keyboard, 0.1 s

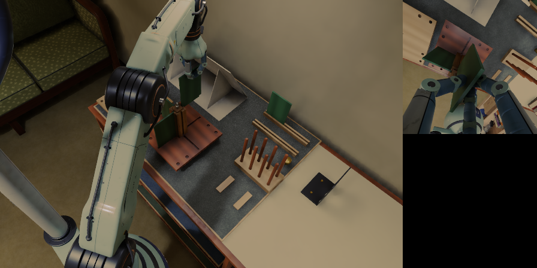R -27 713 717, 2 100 -8, 68 -7 -73, 0, tips 0 -14 145, 5 2 145, -4 2 146. Base. Camera 1876, 0 83 56, 100 0 0

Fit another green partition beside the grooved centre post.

> z32
